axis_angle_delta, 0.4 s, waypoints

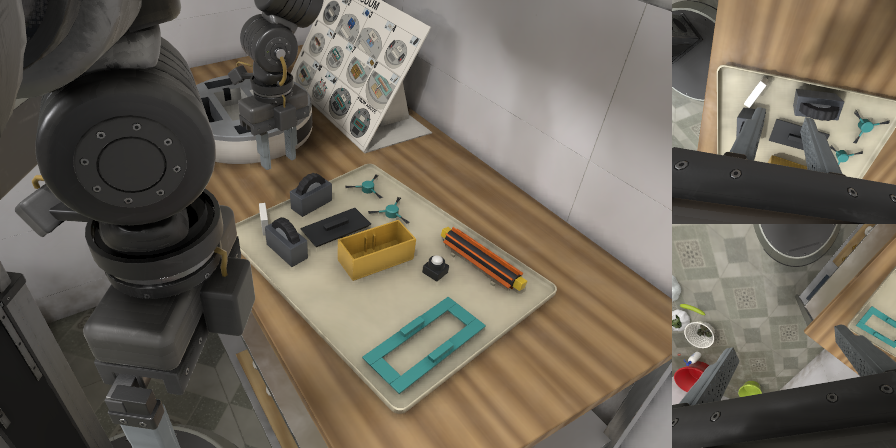R 349 -167 335, 0 0 -100, 0 100 0, 110. L 250 419 139, 0 0 -100, 70 72 0, 42. Base. Camera 478 -370 668, -12 76 -64, 99 16 0

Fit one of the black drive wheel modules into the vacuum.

right position: 0.0 0.0 0.0; rotation: 1.00 0.06 -0.04 0.1
left position: 3.1 -9.3 -1.1; rotation: -0.04 0.14 0.99 2.6
base: 0.0 0.0 0.0
